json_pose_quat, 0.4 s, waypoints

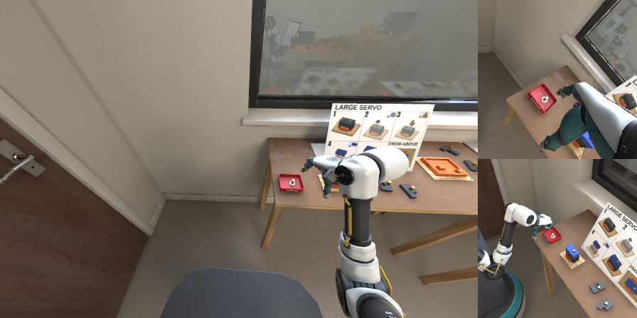R 453 -237 138, 0 0 -100, 93 37 0, 96, tips 15 -12 123, 24 104 125, 6 106 126, -10 40 66, -21 39 60. Base. Camera 108 2 600, 68 5 -73, 7 -100 -1
{"arm": {"position": [0.453, -0.237, 0.138], "rotation": [0.000, 0.562, 0.827, 0.000], "gripper": 0.096, "thumb": [0.015, -0.012, 0.123], "index": [0.024, 0.104, 0.125], "middle": [0.006, 0.106, 0.126], "ring": [-0.010, 0.040, 0.066], "little": [-0.021, 0.039, 0.060]}, "base": [0.000, 0.000, 0.000]}

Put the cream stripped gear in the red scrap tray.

{"done": true}
